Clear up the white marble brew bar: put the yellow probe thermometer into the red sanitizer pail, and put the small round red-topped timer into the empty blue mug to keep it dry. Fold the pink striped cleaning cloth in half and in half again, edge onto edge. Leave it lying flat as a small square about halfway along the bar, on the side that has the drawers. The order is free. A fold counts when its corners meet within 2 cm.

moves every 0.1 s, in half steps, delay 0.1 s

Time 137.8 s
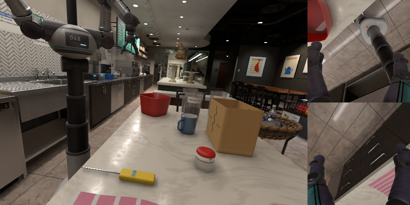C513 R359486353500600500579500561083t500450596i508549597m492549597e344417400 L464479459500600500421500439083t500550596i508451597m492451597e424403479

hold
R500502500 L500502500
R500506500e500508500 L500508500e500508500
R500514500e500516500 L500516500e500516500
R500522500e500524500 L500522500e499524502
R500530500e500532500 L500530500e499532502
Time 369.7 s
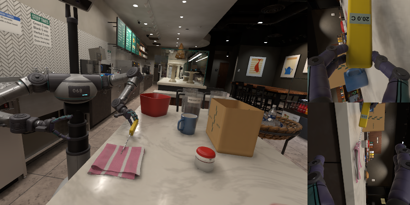C513 R416564387598511517511401502083t500450596i508549597m492549597e321550392 L482562413565526429495595530026t500519596i508482595m492483595e471510477

L497500483
L497500483
L497500483t500470484i500524490
L498500486
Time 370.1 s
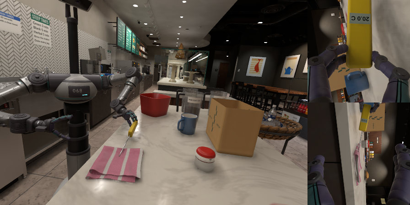C513 R416564387598511517511401502083t500450596i508549597m492549597e321550392 L481562409565526429495595530026t500519596i508482595m492483595e469511474

L499500492
L499500494
hold
hold
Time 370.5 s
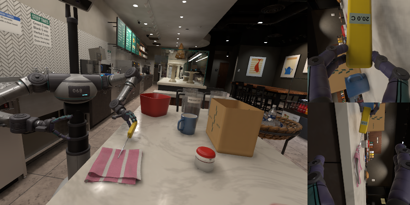C513 R416564387598511517511401502083t500450596i508549597m492549597e321550392 L481562407565526429495595530026t500519596i508482595m492483595e469511473

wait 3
L497494500497498500500
L491490499492494501500
L486488492489492502500
L480488483490490500500
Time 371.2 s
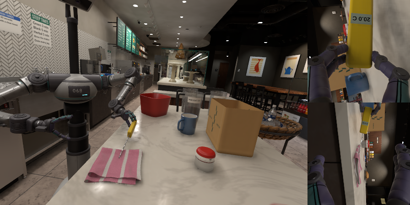C513 R416564387598511517511401502083t500450596i508549597m492549597e321550392 L479561407567523430493597525026t500519596i508482595m492482595e468511471

L475490470493486500500
L472496457497484500500
L469498450500482500500e466522448
L468498449500484500500e462522450
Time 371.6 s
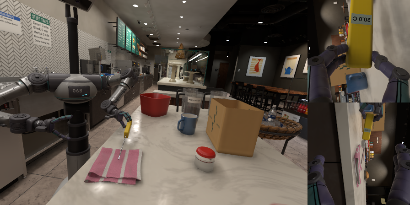C513 R416564387598511517511401502083t500450596i508549597m492549597e321550392 L474559398575521437491597521026t500519596i508482595m492482595e462514462

L470500453500484500500e460522453
L473502458500486500500
L484504474503492500500
L494504488506498499500
